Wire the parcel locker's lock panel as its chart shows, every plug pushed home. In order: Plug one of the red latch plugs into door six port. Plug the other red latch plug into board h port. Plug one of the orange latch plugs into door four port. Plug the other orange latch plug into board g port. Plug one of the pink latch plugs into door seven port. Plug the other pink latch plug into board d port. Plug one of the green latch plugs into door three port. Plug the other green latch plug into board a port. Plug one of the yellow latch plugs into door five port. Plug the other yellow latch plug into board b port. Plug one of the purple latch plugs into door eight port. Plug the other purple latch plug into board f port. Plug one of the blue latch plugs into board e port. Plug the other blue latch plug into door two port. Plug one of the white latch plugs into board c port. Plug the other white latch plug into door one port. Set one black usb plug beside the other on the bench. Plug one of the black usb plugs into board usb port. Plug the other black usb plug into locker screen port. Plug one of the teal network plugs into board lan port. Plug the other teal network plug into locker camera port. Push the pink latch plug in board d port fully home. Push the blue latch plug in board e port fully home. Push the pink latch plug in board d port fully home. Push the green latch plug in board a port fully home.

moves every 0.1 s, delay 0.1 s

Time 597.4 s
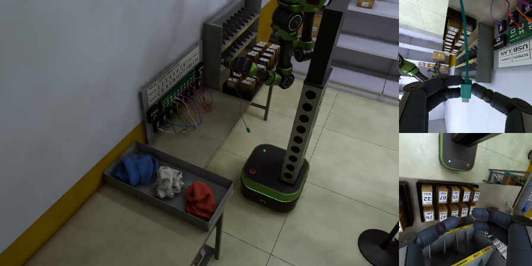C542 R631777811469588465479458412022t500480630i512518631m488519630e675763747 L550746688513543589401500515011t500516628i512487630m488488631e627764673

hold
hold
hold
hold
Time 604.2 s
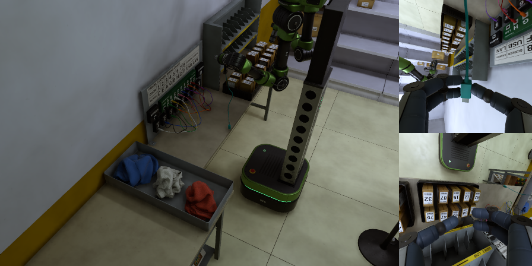C542 R632778812469588465479457412022t500480630i512518631m488519630e675763747 L540742692514543589401500515011t500516628i512487631m488488631e617765667

hold
L496503502
hold
hold
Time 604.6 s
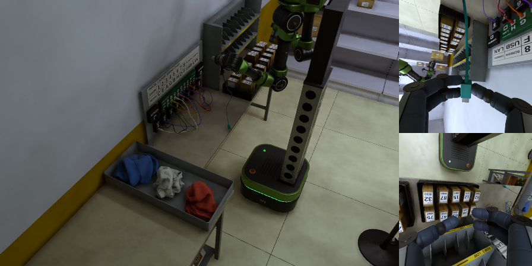C542 R632778812469588465479457412022t500480630i512518631m488519630e675763747 L538744693513543589401500515011t500516628i512487631m488488631e616765667

hold
hold
hold
hold
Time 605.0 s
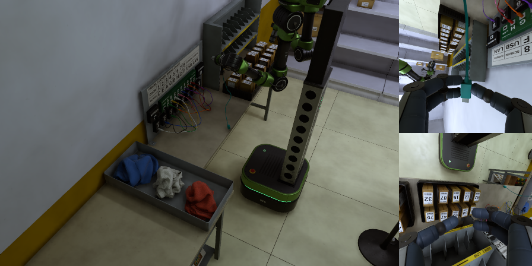C542 R632778812469588465479457412022t500480630i512518631m488519630e675763747 L538744693513543589401500515011t500516628i512487631m488488631e616765667

L502498500
hold
hold
hold
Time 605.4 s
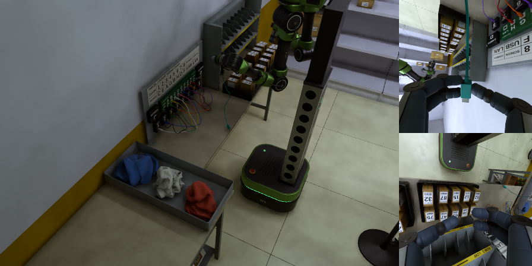C542 R632778812469588465479457412022t500480630i512518631m488519630e675763747 L538744693513543589401500515011t500516628i512487631m488488631e616765667

L494500503498500501500
L485500508495500502500
L474499515492500502500
L465499522489500501500
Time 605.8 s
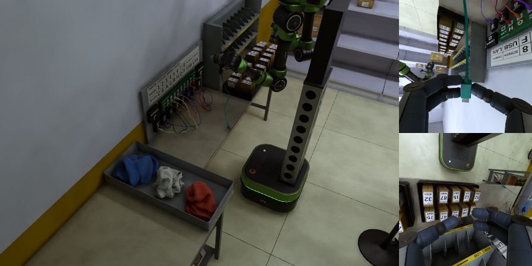C542 R633778812469588465479457412022t500480630i512518631m488519630e675763747 L534744695513547587401499515011t500516628i512487631m488488631e613765666

L460498527487501497500
L458498531486501493500t500489494i500509496m500510494
L464498537484502486500t500488493i500510495m500511493
L473500542482502482500t500487492i500511494m500513492
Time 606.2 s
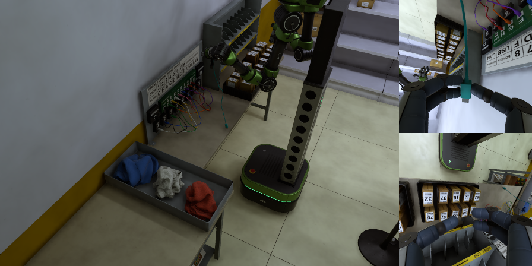C542 R632778812469588465479457412022t500480630i512518631m488519630e675763747 L521744705518559579402509516011t500515628i512487631m488488630e595763664

L492501546481502484500
L511503546481502490500
L528506541484498497500
L538510533487494501500t500489493m500511493
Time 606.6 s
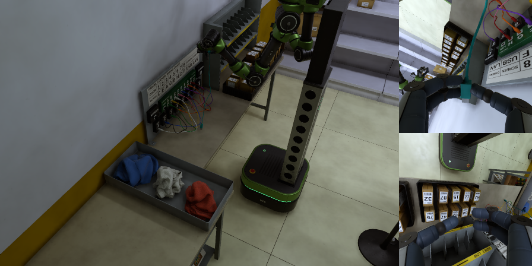C542 R632778812469588465479457412022t500480630i512518631m488519630e675763747 L521746720529571565405526514011t500515627i512487631m488488630e585760671

L543517522490488500500t500492496i500508496m500509495
L542525513492485497500
L531535509491486490500
L519544507490489484500
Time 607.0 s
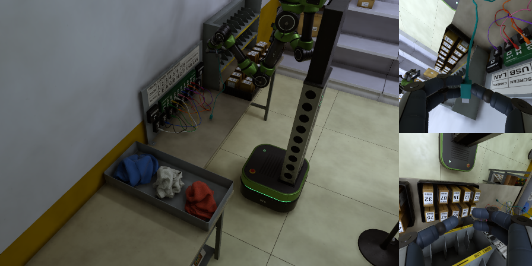C542 R633778812469588465479457412022t500480630i512518631m488519630e675763747 L534753726522577560405530497011t500516627i512487631m488488630e598763672

L510550507488491480500
L504553508487492479500
L499552510485491482500t500490494i500509495m500510494
L494550512484490486500t500488493i500510494m500511493
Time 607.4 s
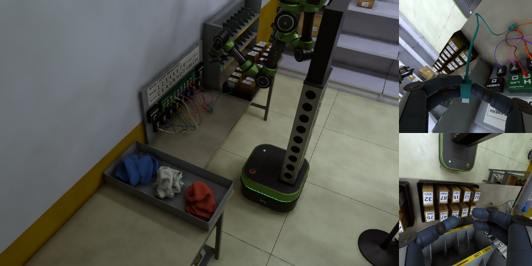C542 R632778812469588465479457412022t500480630i512518631m488519630e675763747 L536771728534578552415549482011t500516627i512487631m488488630e599763673

L490548514483489490500t500487492i500511493m500512492
L486547516483488493500
L483546517482486496500i500511494
L481546517481484499500m500512493
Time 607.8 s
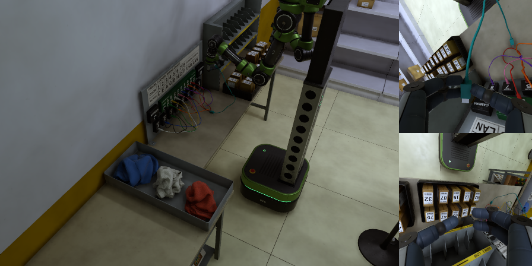C542 R633778812469588465479457412022t500480630i512518631m488519630e675763747 L531787733537583541424552462011t500515627i512487630m488488630e595762678

L479544517481483502500
L477543518481482505500
L475541518482481508500
L473539518482481510500
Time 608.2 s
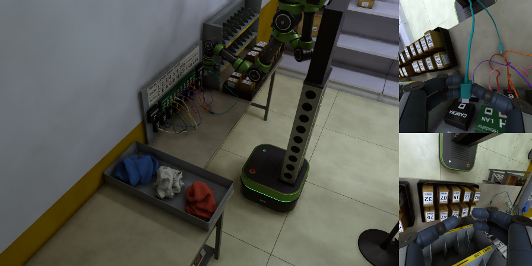C542 R632778812469588465479457412022t500480630i512518631m488519630e675763747 L523802739527592529433539437011t500515627i512487630m488488630e589760685

L471538518484482512500
L469537518485484513500
L468535519487487514500
L468532520489490514500
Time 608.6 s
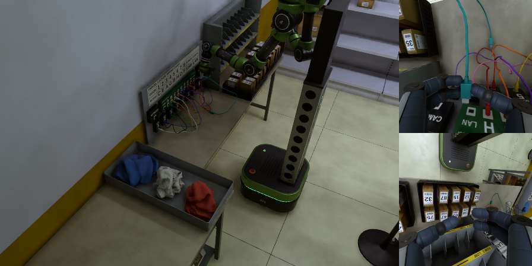C542 R633778812469588465479457412022t500480630i512518631m488519630e675763747 L513815745510598515443518420011t500515627i512487630m488488630e583755694

L472526518491492513500
L478520515494495511500
L486512509497497507500
hold
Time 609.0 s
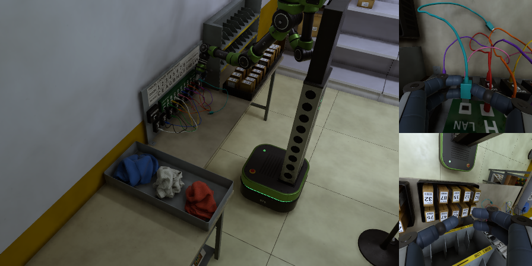C542 R632778812469588465479457412022t500480630i512518631m488519630e675763747 L504822750497600507447504415011t500515627i512487630m488488630e577749703

Lt500489494m500511493
L501500499500500501500t500492497i500508496m500509495
hold
hold
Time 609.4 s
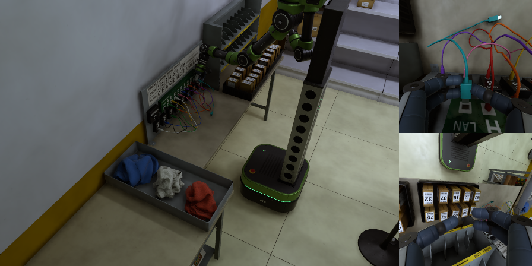C542 R633778812469588465479457412022t500480630i512518631m488519630e675763747 L504823751496600507448503415011t500516628i512487630m488488630e576748704

hold
hold
hold
hold
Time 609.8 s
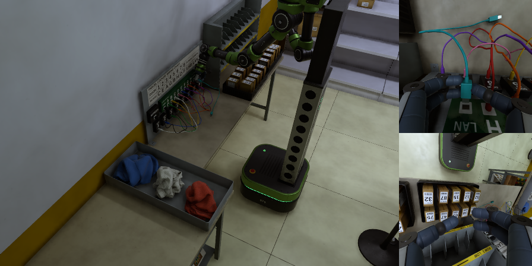C542 R632778812469588465479457412022t500480630i512518631m488519630e675763747 L503823751496600507448503415011t500516628i512487630m488488630e577748704

hold
hold
L496500501499500499500
L492500502
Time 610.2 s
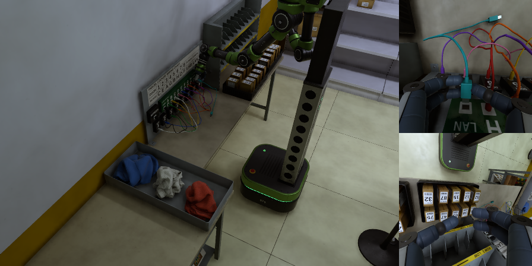C542 R633778812469588465479457412022t500480630i512518631m488519630e675763747 L503823751496600506448503415011t500516628i512487630m488488630e576748704

L491500503
L493499503
L495499502
L495499502500501500500
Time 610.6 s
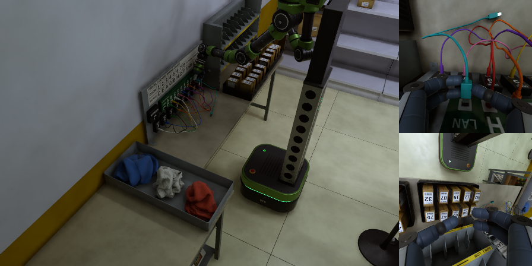C542 R632778812469588465479457412022t500480630i512518631m488519630e675763747 L500823752497600506448503415011t500516628i512487630m488488630e573745706

L495499502
L494499502
L494499503
L494499503
